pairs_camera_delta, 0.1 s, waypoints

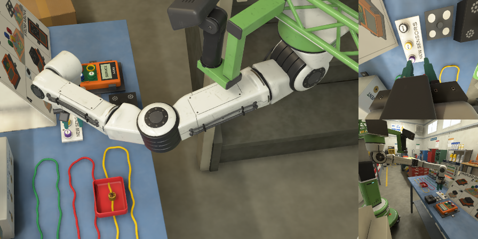R -307 7 1709, -3 62 78, 98 -13 14, 30. Base. Camera 1417, 4 -62 -78

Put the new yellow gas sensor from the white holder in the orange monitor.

position x=-20 y=-28 z=+22 rotation rx=+0.1 ry=-0.4 rz=+0.5 | base forward=+0 left=+0 turn_left=+0.0
